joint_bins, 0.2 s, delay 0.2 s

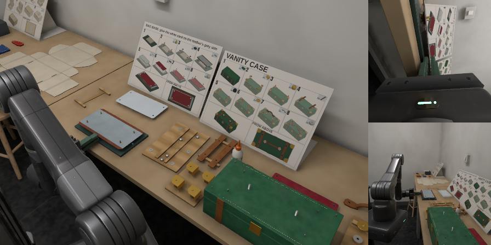R joints -105 73 102 -98 90 -95, 140 515 24, 92 39 1, -1 0 100, 6. Torso joints 425. Base. Camera 8 -428 834, 37 68 -64, 88 -48 0

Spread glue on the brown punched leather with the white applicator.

127 117 133 129 127 122 19 128 128 128 128
